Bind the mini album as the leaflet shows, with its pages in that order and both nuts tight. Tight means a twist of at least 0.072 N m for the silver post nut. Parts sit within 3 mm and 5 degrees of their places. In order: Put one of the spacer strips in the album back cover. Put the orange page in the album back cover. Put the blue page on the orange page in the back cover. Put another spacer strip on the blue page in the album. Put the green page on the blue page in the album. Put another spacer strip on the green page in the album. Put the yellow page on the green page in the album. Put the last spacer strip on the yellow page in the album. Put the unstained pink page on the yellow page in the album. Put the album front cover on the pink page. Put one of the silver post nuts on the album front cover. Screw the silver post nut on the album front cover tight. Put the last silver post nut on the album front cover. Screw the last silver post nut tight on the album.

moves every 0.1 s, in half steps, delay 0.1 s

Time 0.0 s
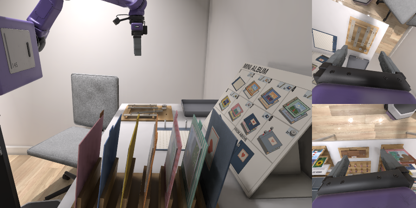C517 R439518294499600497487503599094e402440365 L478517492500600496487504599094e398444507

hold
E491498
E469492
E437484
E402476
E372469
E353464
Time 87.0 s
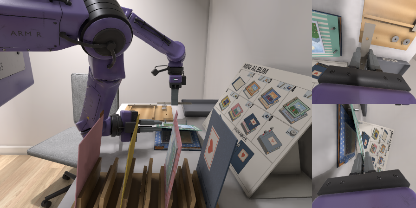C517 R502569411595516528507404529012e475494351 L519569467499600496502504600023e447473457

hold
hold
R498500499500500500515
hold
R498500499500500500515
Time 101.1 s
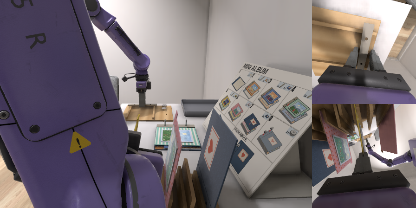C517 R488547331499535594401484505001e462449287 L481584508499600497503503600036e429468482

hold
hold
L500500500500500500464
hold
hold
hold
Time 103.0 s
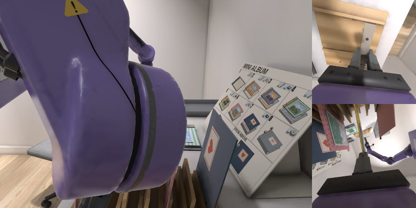C517 R491527331499535594401485505001e451435299 L490572499499600497503503600023e432462476

R519408504e464464555 L555492439
R516414502e467472551 L554492438
R514420501 L552492437
R512436501 L552492437
R509452502 L552494437
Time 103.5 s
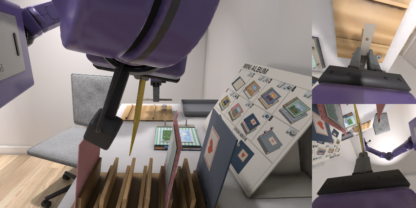C517 R495508332499536593401485505001e444428309 L502571486499600497503503600023e439465468

R506472499 L553492435
L553492435
L555492436500498500500
L553496442
L546496452
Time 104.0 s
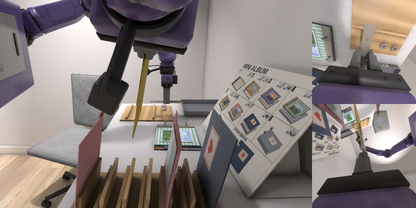C517 R496503332499535594401485505001e442428309 L513569472498600497502503600023e445470459

L533496465
L518496479
hold
hold
L500500500
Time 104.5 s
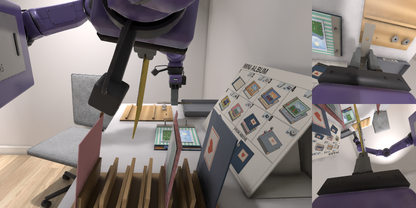C517 R496503332499535594401485505001e442428309 L519569466499600497502503600023e447473456

hold
R500500503
R500500513
R504498528502502501500
R508492553503504502500
R511488576503506502500
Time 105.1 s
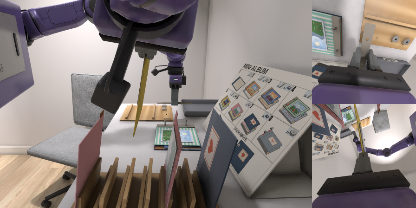C517 R497503336500534594401484506001e442427312 L519569466499600497502503600023e447473456

R512484594503506502500
R515482604505506504500
R516482609505506504500
R521486610506508505500e489512592
R523490609507512508500
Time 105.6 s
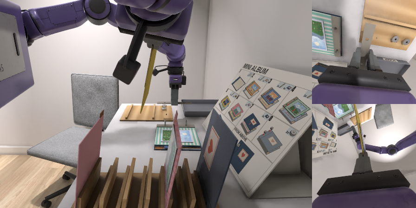C517 R500500357503532595402481510001e440428328 L519569466499600497502503600023e447473456

R524494608510516510500e488512563
R523498599515522514500e490504527
R520502584518526516500e491496498
R518506563520528517500e496496489
R516506549520530517500e499496484
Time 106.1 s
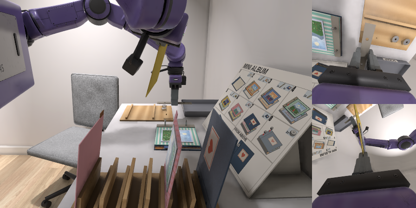C517 R504500378515523596407470522001e438429336 L519569466499600497502503600023e447473456

R515508541520530517500e504496485
R514510538520530517500
R515512536518528519500e508500496
R515512536518528519500e509502492
R515512536518528519500e512502491
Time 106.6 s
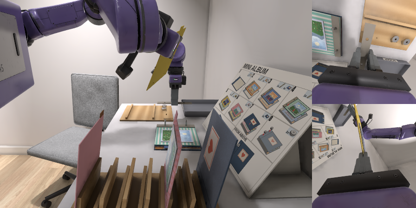C517 R507502387533513594418455535001e439429334 L519569466499600497502503600023e447473456

R515512534520530517500e513504492
R515512534520530517500e517504490
R514512535517528518500
R514512535518528519500
R514514535518528519500e518510506
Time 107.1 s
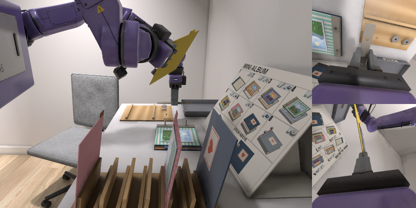C517 R510505394550507586434439544001e442430334 L519569466499600497502503600023e447473456

R513514532520528517500e526512495
R512516531520528517500
R507520528518528516500
R503526527517528518500
R497530525517528518500e527522517
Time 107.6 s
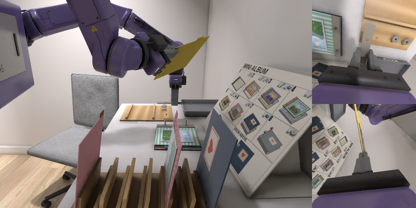C517 R512509401567503574452426547001e446433337 L519569466499600497502503600023e447473456

R492536524518528519500e540526507
R488538519520528517500
R485540516520528517500
R482542517520528517500
R478544519518528519500
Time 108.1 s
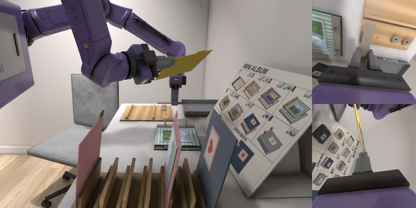C517 R509517406580504559473414543001e453439342 L519569466499600497502503600023e447473456

R478546519517528518500e531542528
R480546517517528518500e539548521
R479548514517528518500
R480550513520528517500e538556523
R479560514518526516500e545570523
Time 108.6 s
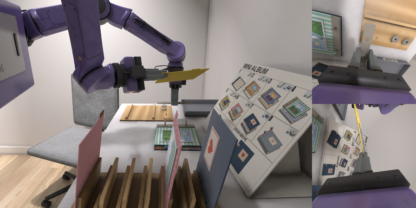C517 R505527410590509542493407535001e459449348 L519569466499600497502503600023e447473456

R480570513518524516500e552584521
R487578508513520512500e546586522
R492580501510514510500e538586519
R494578498e532580514
R496576495503504502500e531580505
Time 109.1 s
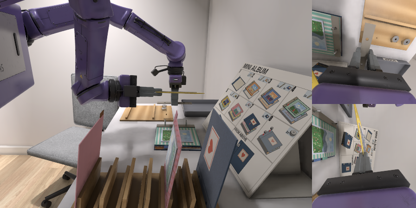C517 R502543412594514530506404527001e469467352 L519569466499600497502503600023e447473456

R498572496e529578501
R499572494e523578499
R501570496
R502568497e513568500
R501558498e514562495
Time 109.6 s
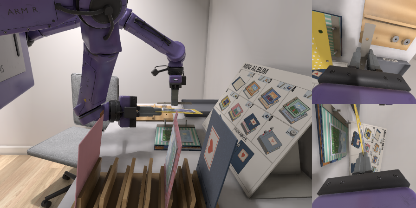C517 R502559411595514529506404526001e473483353 L519569466499600497502503600023e447473456

R501548498
R500530497
hold
hold
hold
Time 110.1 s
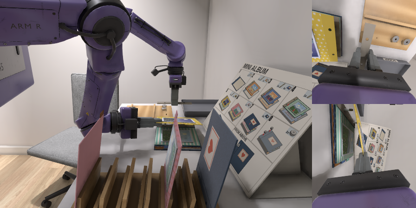C517 R502565411595514529506404526001e474490352 L519569466499600497502503600023e447473456

hold
R500502500
R502504501
R500506500
R500508500
R498508499
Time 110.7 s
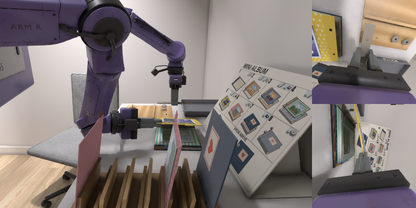C517 R502566411595514529507404526001e474490353 L519569466499600497502503600023e447473456

R498508499
R498506499e502510497
R500506500498500499500e504514491
R500504500
R499504502497500500500
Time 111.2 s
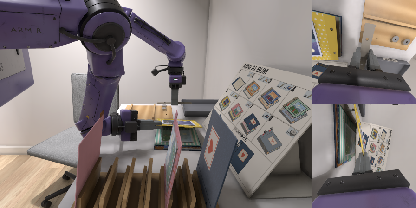C517 R502568411595514529506404527001e475493352 L519569466499600497502503600023e447474456

R500500503496500499500
hold
hold
R500502500
R500502500499500502500
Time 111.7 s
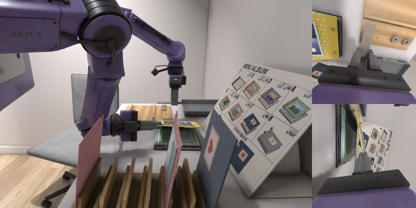C517 R502568411595515529506404528001e475493352 L519569466499600497502503600023e447474456

hold
hold
R500498500500500500514
R500498500500500500509
hold
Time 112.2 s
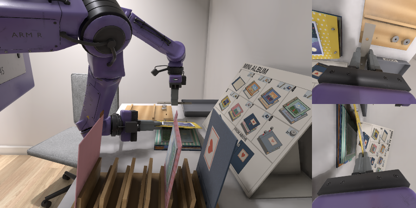C517 R502568411595516529507405529015e475493352 L519569466499600497502503600023e447474456

R500500500
R500500500500500500512
hold
hold
hold
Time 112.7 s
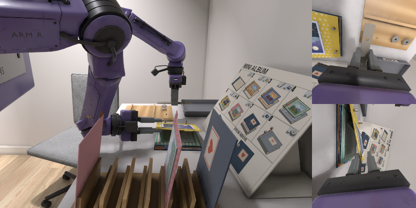C517 R502568411595516529507405529022e475493352 L519569466499600497502503600023e447474456

R500500500500500500514
hold
R500500500500500500514
hold
R498500499500500500512
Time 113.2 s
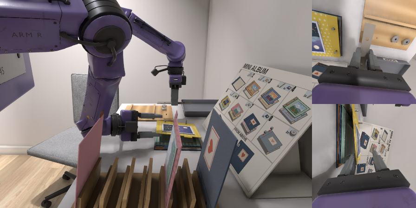C517 R502568411595516529507405529050e475493352 L519569466499600497502503600023e447474456

hold
R498500499500500500510
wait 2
R497500500
R493500500
R486500499
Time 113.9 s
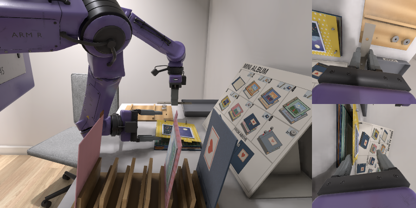C517 R502568411595516529507405529072e475493352 L519569466499600497502503600023e447474456

R480498500
R476498499
R474498501
R474500501
R476502502
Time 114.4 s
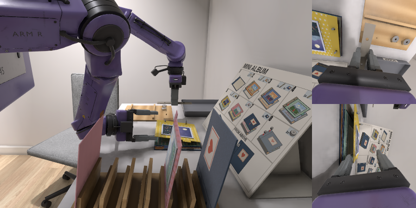C517 R497568411595516529507405529072e473492354 L519569466499600497502503600023e447474456

R479502502
R483500500
hold
hold
R498500499
